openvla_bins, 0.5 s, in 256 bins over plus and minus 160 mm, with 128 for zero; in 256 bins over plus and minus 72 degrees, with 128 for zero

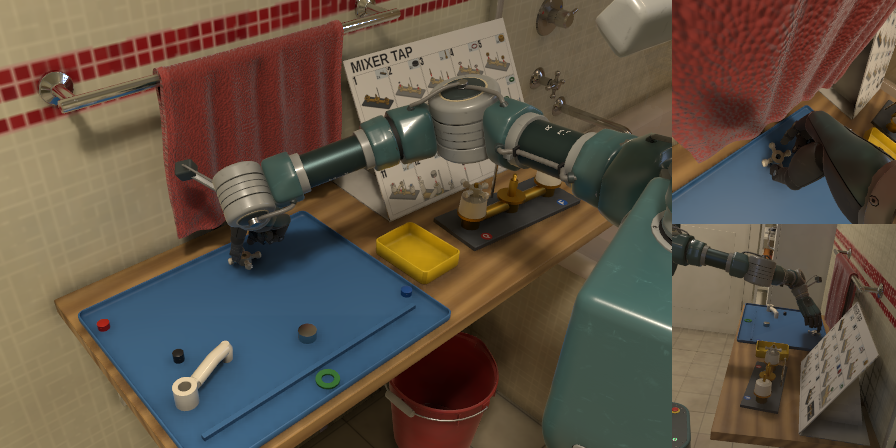R -152 38 1096, -28 72 64, 38 -53 76, 21, tips 15 22 124, 16 72 125, 6 43 75, -10 40 66, -21 39 59. Base. Camera 698, 1 -82 -57

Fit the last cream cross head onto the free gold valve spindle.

128 133 131 128 128 128 54 128 128 128 128 128 128 128 128 128 128 128 128 128 128 128 128 128 128
